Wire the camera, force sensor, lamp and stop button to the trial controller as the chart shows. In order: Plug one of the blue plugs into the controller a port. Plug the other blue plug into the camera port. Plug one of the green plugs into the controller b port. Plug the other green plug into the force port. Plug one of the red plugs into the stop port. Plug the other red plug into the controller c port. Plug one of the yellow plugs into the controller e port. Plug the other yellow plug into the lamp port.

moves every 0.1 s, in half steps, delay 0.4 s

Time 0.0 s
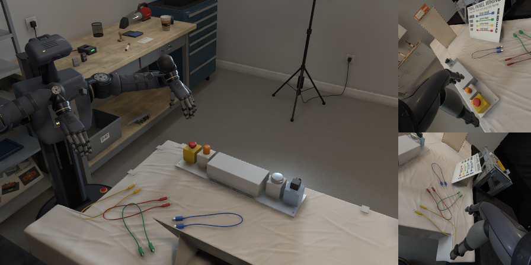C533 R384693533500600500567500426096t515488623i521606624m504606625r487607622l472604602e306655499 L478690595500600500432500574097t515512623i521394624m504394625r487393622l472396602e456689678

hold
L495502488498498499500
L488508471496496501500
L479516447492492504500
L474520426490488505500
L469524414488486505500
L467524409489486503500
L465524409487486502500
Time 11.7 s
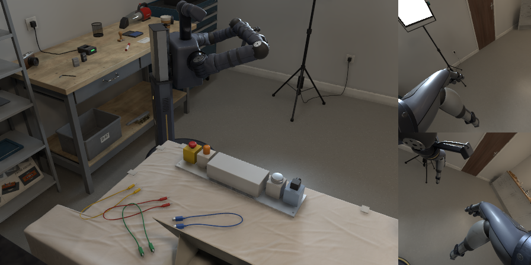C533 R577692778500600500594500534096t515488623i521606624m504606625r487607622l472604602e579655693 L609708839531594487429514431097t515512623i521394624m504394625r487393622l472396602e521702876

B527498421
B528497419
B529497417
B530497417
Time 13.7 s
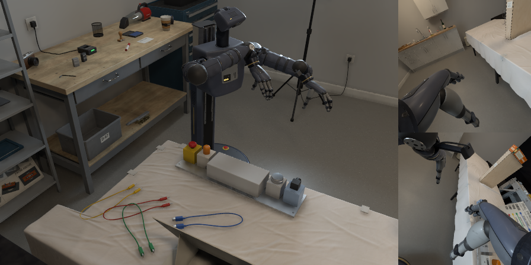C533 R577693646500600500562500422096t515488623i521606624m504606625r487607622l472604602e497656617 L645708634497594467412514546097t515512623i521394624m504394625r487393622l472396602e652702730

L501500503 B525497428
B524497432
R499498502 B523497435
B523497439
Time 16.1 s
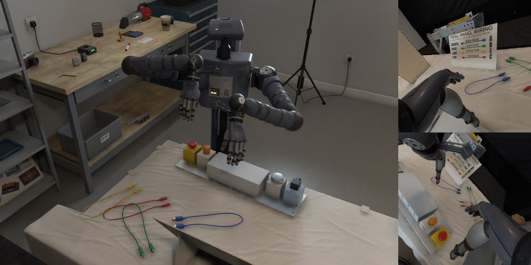C533 R493692598500600500479500402096t515488623i521606624m504606625r487607622l472604602e420655642 L527708539473594481480514597097t515512623i521394624m504394625r487393622l472396602e606702593

hold
hold
B502500499
B511500492
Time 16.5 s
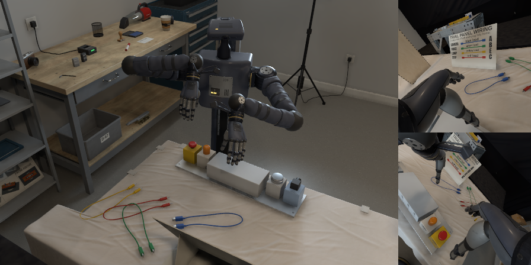C533 R493692598500600500479500402096t515488623i521606624m504606625r487607622l472604602e420655642 L527708539473594481480514597097t515512623i521394624m504394625r487393622l472396602e606702593

B524500483
B531500482
B527500489
B514500498
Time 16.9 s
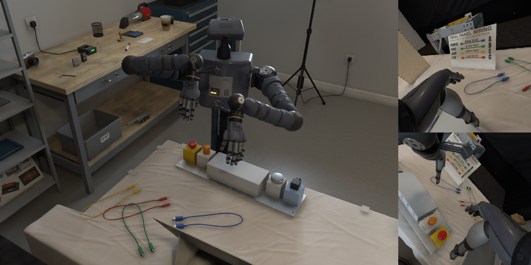C533 R492692598500600500478500402096t515488623i521606624m504606625r487607622l472604602e420655642 L526708538472594481481514597097t515512623i521394624m504394625r487393622l472396602e605702593

hold
hold
hold
hold
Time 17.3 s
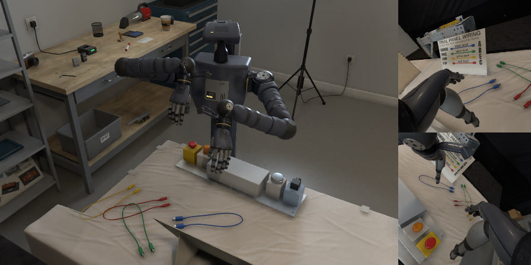C533 R482693589500600501472501404096t515488623i521606624m504606625r487607622l472604602e414655639 L512710527472594483487513598097t515512623i521394624m504394625r488393622l472396602e595702578

hold
hold
hold
hold
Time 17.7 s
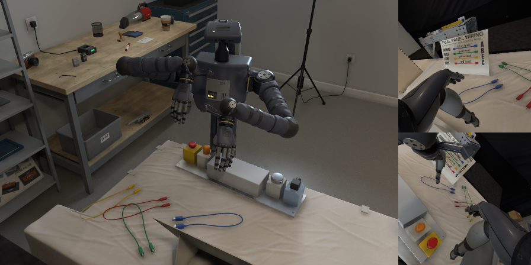C533 R484692590500600500473500404096t515488623i521606624m504606625r487607622l472604602e414655637 L515708529471594482486514598097t515512623i521394624m504394625r487393622l472396602e596702578

hold
hold
hold
Li501500500r500508501l500501501
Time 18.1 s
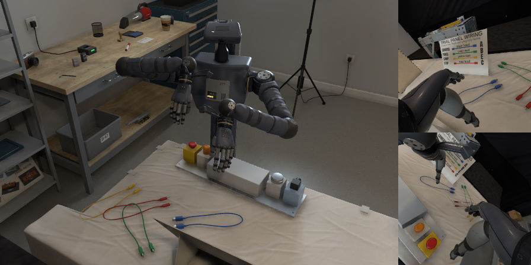C533 R484692590500600500473500404096t515488623i521606624m504606625r487607622l472604602e414655638 L514708528471594482486514598097t515512623i521394624m504394625r487393622l472396602e596702578

Li502500500m501500500r500538496l502520507
Lm502500500r502563471l505552499
Li502500500r502555450l507563472
Lr502529451l505543453
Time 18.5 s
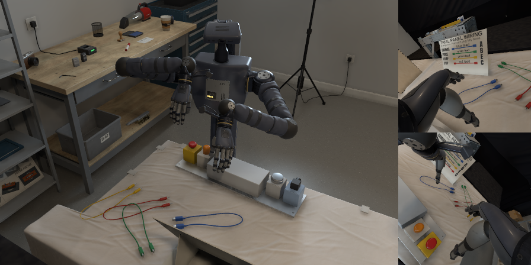C533 R484692590500600500473500404096t515488623i521606624m504606625r487607622l472604602e414655638 L514708528471594483486514598097t515512623i521394624m504394625r487393622l472396602e596702578

Lr501506474l502516460
Ll500500483
Lr501500498l501500497
Lt502489502i498503501m498513501
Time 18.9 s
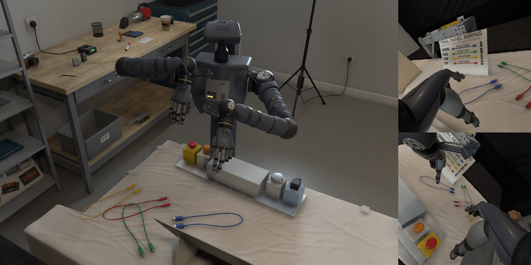C533 R484692590500600500473500404096t515488623i521606624m504606625r487607622l472604602e414655638 L514708528471594482486514598097t515512623i523395624m506394625r489459585l478456591e596702578

Lt503481503i498507502m498516501
Lt504466504m498516501r500500499
Lt503467501m500513499
Lt503471499i499503500
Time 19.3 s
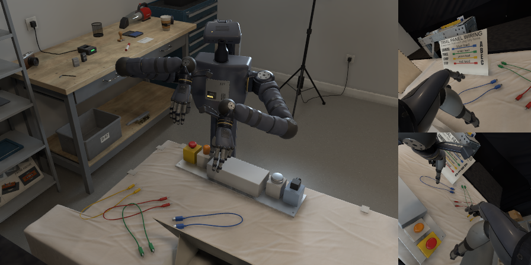C533 R484692590500600500473500404096t515488623i521606624m504606625r487607622l472604602e414655638 L514708528471594482486514598097t515512623i524395624m506394625r490460569l479462563e596702578

Lt502479497m500505499
Li500503500
Li500505500
Li500506500
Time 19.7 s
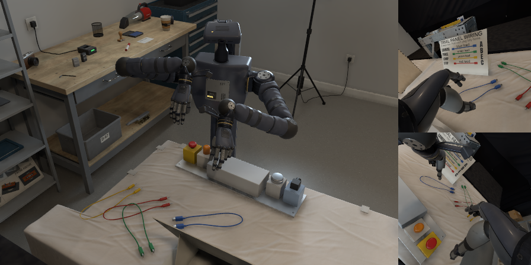C533 R484692590500600500473500404096t515488623i521606624m504606625r487607622l472604602e414655638 L514708528471594482486514598055t519477627i522401626m504414626r490460568l479462563e596702578

Li500506500
Li500506500
Li500506499
Li500505499
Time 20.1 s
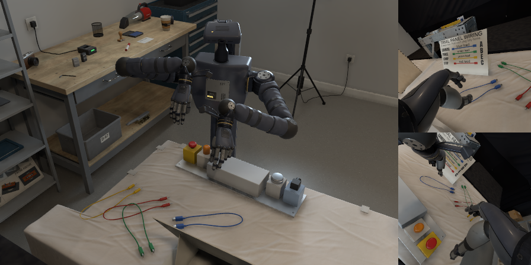C533 R484692590500600500473500404096t515488623i521606624m504606625r487607622l472604602e414655638 L514708528471594482486514598036t521462624i521407626m504417625r490460568l479462563e596702578

L495506496i500504499
L487520489
L475536479
L464552469
L457562463
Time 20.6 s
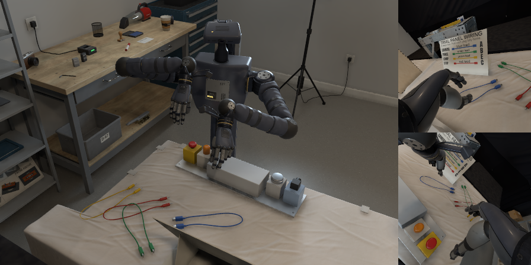C533 R484692590500600500473500404096t515488623i521606624m504606625r487607622l472604602e414655638 L514708528471594482486514598031t521461624i521415626m504417625r490460568l479462563e596702578

L454564462
L454564462
L455566462
L455564462e457512503
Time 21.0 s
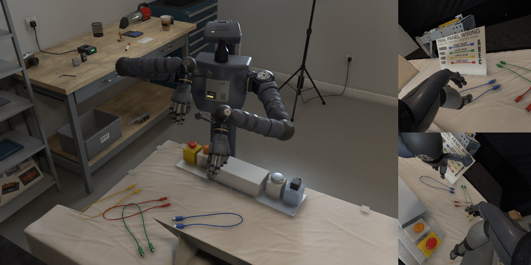C533 R484692590500600500473500404096t515488623i521606624m504606625r487607622l472604602e414655638 L509715524471594483486514598030t521461624i521417625m504417625r490460568l479462563e592705578

L457562463
L461556466
L464554469
L467544472
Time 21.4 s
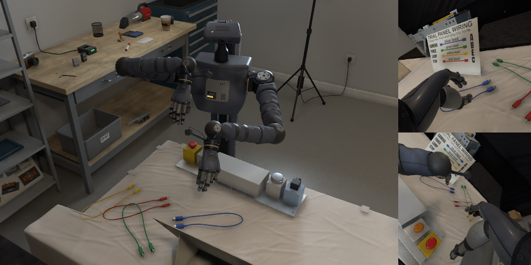C533 R484692590500600500473500404096t515488623i521606624m504606625r487607622l472604602e414655638 L499729516472594483486514598030t521461624i521417625m504417625r490460568l479462563e582710578

L475534479
L483522486
L492512493
L495506496
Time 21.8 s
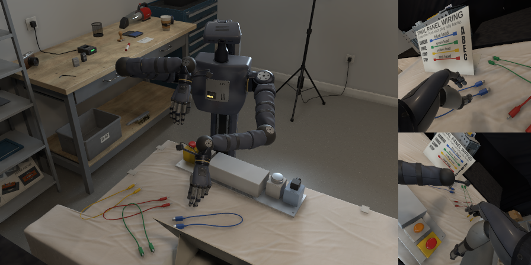C533 R484692590500600500473500404096t515488623i521606624m504606625r487607622l472604602e414655638 L491742508472594483486513598030t521461624i521417625m504417625r490460568l479462563e572712579

hold
hold
hold
hold
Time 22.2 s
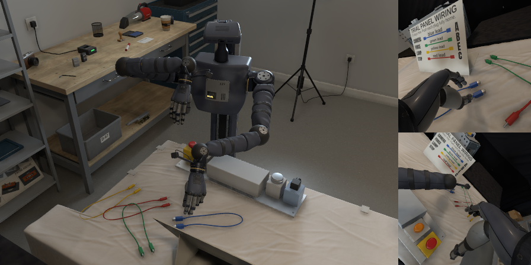C533 R484692590500600500473500404096t515488623i521606624m504606625r487607622l472604602e414655638 L487747505472594483486514598030t521461624i521417625m504417625r490460568l479462563e566713580

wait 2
L486514498500502500500
L474528496
L472536497
L478536497
L488536498
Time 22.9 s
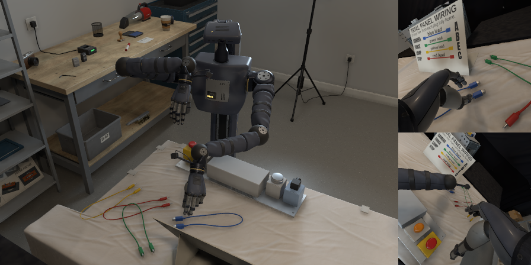C533 R484692590500600500473500404096t515488623i521606624m504606625r487607622l472604602e414655638 L486748505471594483486514598030t521461624i521417625m504417625r490460568l479462563e566713581

L496530499
L503518499
hold
L499500502
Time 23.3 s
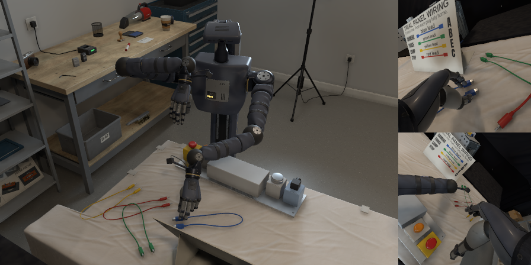C533 R484692590500600500473500404096t515488623i521606624m504606625r487607622l472604602e414655638 L481754504471594483487514598030t521461624i521417625m504417625r490460568l479462563e559714582

hold
hold
hold
Lt494498500i502505500m502505500r500500498l500499497
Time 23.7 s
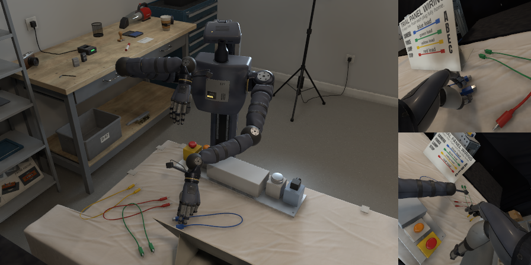C533 R484692590500600500473500404096t515488623i521606624m504606625r487607622l472604602e414655638 L481759504471594483487514598030t521461624i521417625m504417625r490460568l479462563e558716583

hold
Lm502505500
Lt498497500i501504500m501505500l500500499
Li501505500m500505500
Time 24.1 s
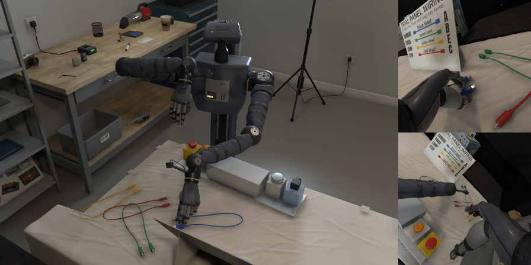C533 R484692590500600500473500404096t515488623i521606624m504606625r487607622l472604602e414655638 L481759504471594483487514598030t521461624i521417625m504417625r490460568l479462563e558716584

Lm500505500
Lt500499500i500504500m500505500
Li500505500m500505500
Lm500505500
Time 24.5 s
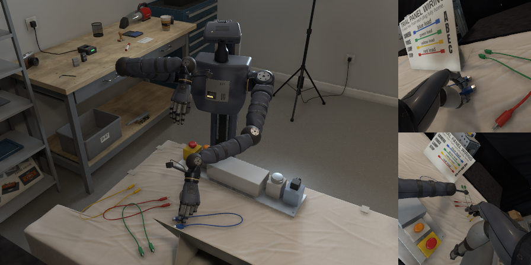C533 R484692590500600500473500404096t515488623i521606624m504606625r487607622l472604602e414655638 L481759504471594483487514598021t515459624i524423625m506424625r490460566l479461560e558716584

Li500504500m500505500
Li500504500m500505500
Lt500501500i500505500m500500499
Lt501495498i499502500m500503499
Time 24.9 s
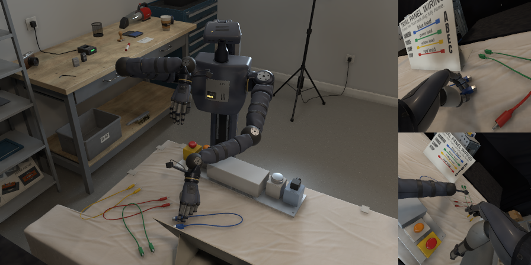C533 R484692590500600500473500404096t515488623i521606624m504606625r487607622l472604602e414655638 L481759504471594483487514598013t515457624i524429625m506430625r490460566l479461560e558716583

Lt503481492i499507498m500509497r500499498l500500498
Lt504469483i498513495m499515494r500500497l501500497
Lt505466481i498516494m499517493
Li498517495r500500497l501499497
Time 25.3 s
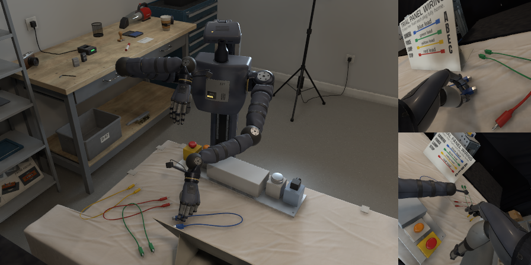C533 R484692590500600500473500404096t515488623i521606624m504606625r487607622l472604602e414655638 L481758504471594483487514598011t515459625i524433625m506432625r490460566l479461560e558716583

Lt504469483i498517495r500500497
Ll500500498
Lt504469482r500500497l500500498
hold
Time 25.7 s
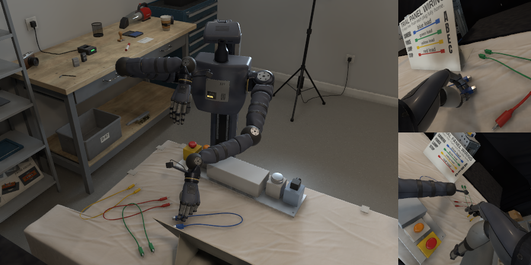C533 R484692590500600500473500404096t515488623i521606624m504606625r487607622l472604602e414655638 L481759504471594483487514598007t515455623i524433625m506434625r491460564l479461557e558716584

Lm500517492r500500497l500499498
hold
Lr499499498l500499498
hold
L500488500
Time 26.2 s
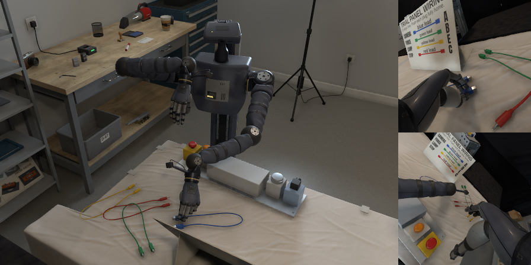C533 R484692590500600500473500404096t515488623i521606624m504606625r487607622l472604602e414655638 L481759504471594483487514598007t515455623i524433625m506434625r491460559l479460554e558716584

L502466501r500499499l500499499
L510450508504498501500e520478485
L527446519513494500500
L542450533520492498500t504469483r500498499
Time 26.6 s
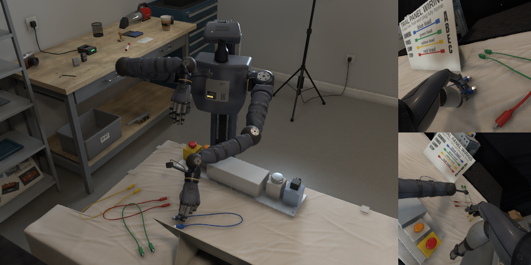C533 R484692590500600500473500404096t515488623i521606624m504606625r487607622l472604602e414655638 L481759504471594483487514598007t515455623i524433625m507434625r490459557l479459552e558716584

L550456540523490499500
L553460543525488500500
L557462544528488499500
L560462547530486499500
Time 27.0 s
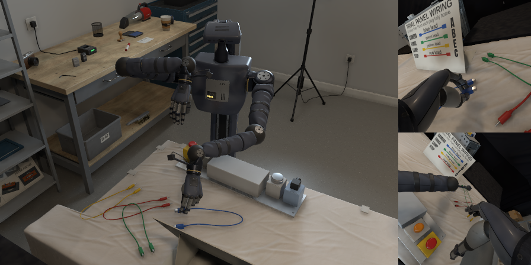C533 R484692590500600500473500404096t515488623i521606624m504606625r487607622l472604602e414655638 L484749507472595487484508598007t515455623i524433625m507434625r490459556l478458551e562712581

L562462550531486502500
L565462553530484504500
L570462556532484504500e553494498
L574462558534484507500e555492499
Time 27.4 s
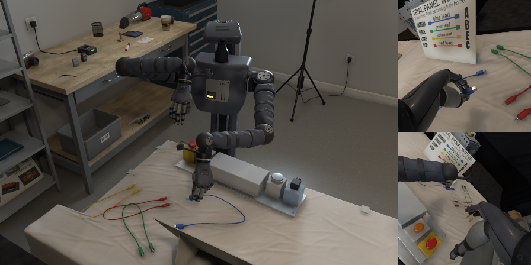C533 R484692590500600500473500404096t515488623i521606624m504606625r487607622l472604602e414655638 L496740517472596502476491597007t515455623i524434625m507434625r490457556l478458551e571711579

L574462558534482507500e566478498
L566470555531484508500e571472500
L558478548527486509500e569468501
L551482542525488508500e567470507
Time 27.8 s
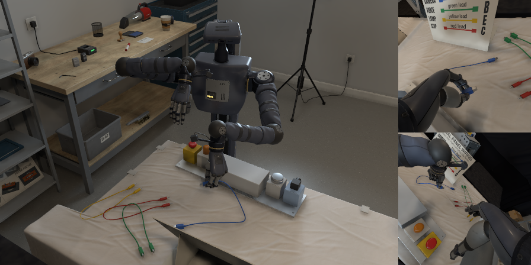C533 R484692590500600500473500404096t515488623i521606624m504606625r487607622l472604602e414655638 L508733527469593517467472590007t515455623i524434625m507434625r490457556l478458551e581710578

L551484544525486508500e568466510
L554486547524486510500e575468516
L559490551523484512500e580472524
L564492557525484514500e584482534
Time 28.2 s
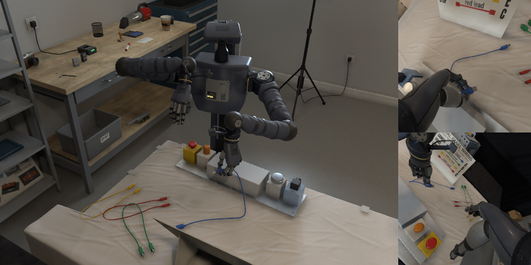C533 R484692590500600500473500404096t515488623i521606624m504606625r487607622l472604602e414655638 L523726540459585533458451576007t515455623i524434625m507434625r490457556l478458551e596705578

L568498562528482518500e588500546
L572504563528480518500
L574510562527480519500
L574516556527480519500
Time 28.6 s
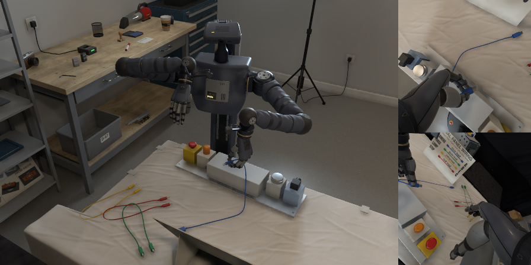C533 R484692590500600500473500404096t515488623i521606624m504606625r487607622l472604602e414656638 L534723551449576541455436562007t515455623i524434625m507434625r490457556l478458551e612699582

L572520549525480521500
L567522539521480519500
L562526529519482519500
L556528521516486516500t505468482m498517493
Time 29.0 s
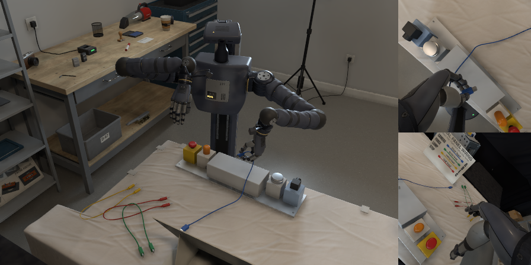C533 R484692590500600500473500404096t515488623i521606624m504606625r487607622l472604602e414655638 L549724564434559545457420542007t515455623i524434625m507434625r490457556l478458551e631700593

L552530515514488515500
L549530512512486514500
L547530509510486514500
L548530507510488514500
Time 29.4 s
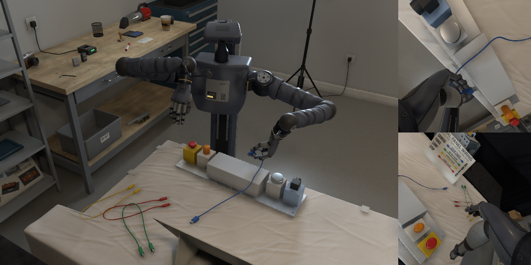C533 R484692590500600500473500404096t515488623i521606624m504606625r487607622l472604602e414655638 L562728572420542543465410524007t515455623i524434625m507434625r490457556l478458551e648698611

L546530507510488514500
L544530506510488514500
L544532506510488514500
L541530505508488513500
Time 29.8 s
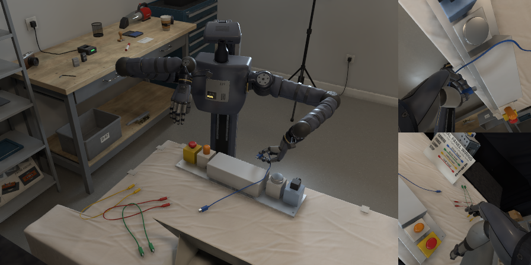C533 R484692590500600500473500404096t515488623i521606624m504606625r487607622l472604602e414655638 L572734574412530538473405513007t515455623i524433625m506434625r490457556l478458551e655693623

L536526505507488511500
L528518503504492508500
L518510502503494505500
L508506502
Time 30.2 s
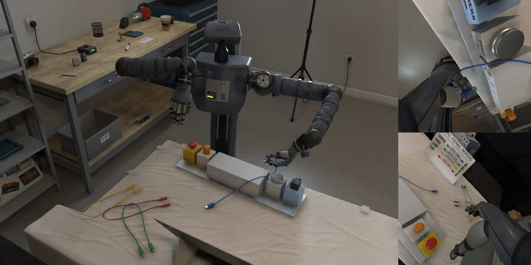C533 R484692590500600500473500404096t515488623i521606624m504606625r487607622l472604602e414655638 L580739574407519533481402505007t515455623i524433625m506434625r490457556l478458551e658687630

hold
L500500500
hold
hold
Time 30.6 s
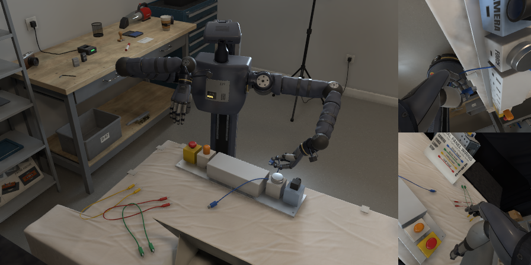C533 R484692590500600500473500404096t515488623i521606624m504606625r487607622l472604602e414655638 L586743575404512527488401500007t515455623i524433625m506434625r490457556l478458551e659684632

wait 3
L490500486
L479498474503502499500
L475498467
L477500467503502497500
L478504470
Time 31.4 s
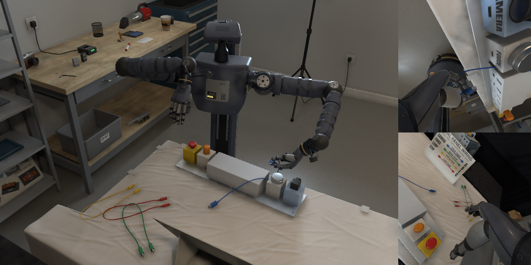C533 R484692590500600500473500404096t515488623i521606624m504606625r487607622l472604602e414655638 L586743575404512527488401500007t515455623i524433625m506434625r490457556l478458551e659684633

L478508472
L483514475
L490520484
L494522492
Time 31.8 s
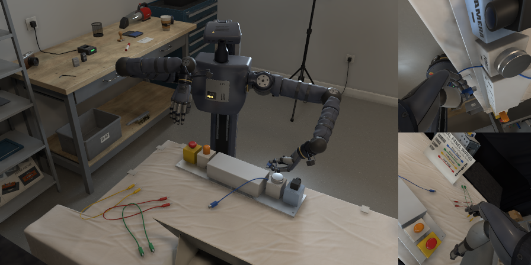C533 R484692590500600500473500404096t515488623i521606624m504606625r487607622l472604602e414655638 L582743569405512528487401498007t515455623i524433625m506434625r490457556l478458551e657691627

L496518494
L496508492
L494502492
L492498491
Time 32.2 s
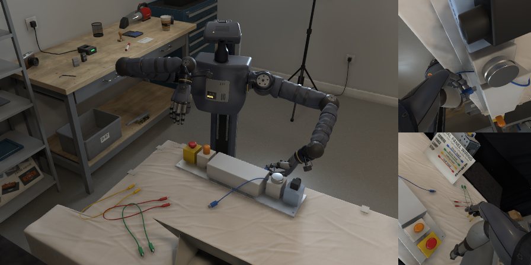C533 R484692590500600500473500404096t515488623i521606624m504606625r487607622l472604602e414655638 L578746564405513528486401498007t515455623i524433625m506434625r490457556l478458551e654697622

L494498492
L494500492
L494500492
L494500492
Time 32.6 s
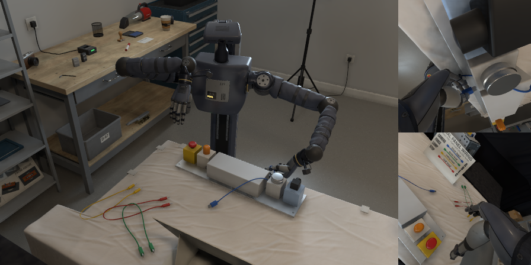C533 R484692590500600500473500404096t515488623i521606624m504606625r487607622l472604602e414655638 L578749563405513528486401498007t515455623i524433625m506434625r490457556l478458551e653699620

hold
hold
hold
hold
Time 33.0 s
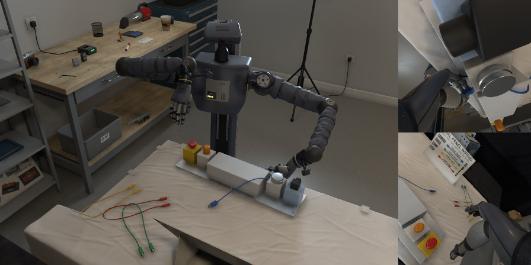C533 R484692590500600500473500404096t515488623i521606624m504606625r487607622l472604602e414655638 L577748561405513528486401498007t514455623i524434625m505434625r490457556l478458551e652700619

hold
hold
L491498489
L485498480
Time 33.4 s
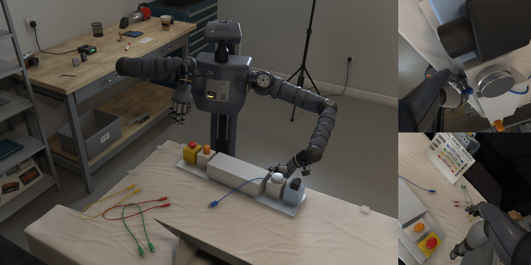C533 R484692590500600500473500404096t515488623i521606624m504606625r487607622l472604602e414655638 L577749561405513529486401498007t514455623i524434625m505434625r490457556l478458551e652701619

L481498475
L478498472
L480498477
hold
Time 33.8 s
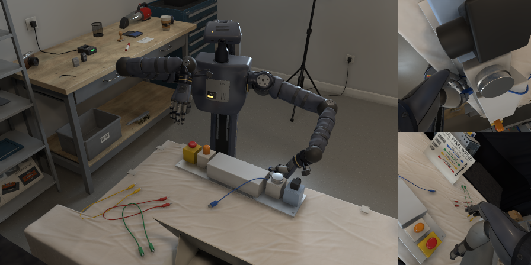C533 R484692590500600500473500404096t515488623i521606624m504606625r487607622l472604602e414655638 L576749560405513529486401498007t514455623i524434625m505434625r490457556l478458551e652701618

L487496483
hold
R495502496 L486496485494498504500
L490496491492498506500
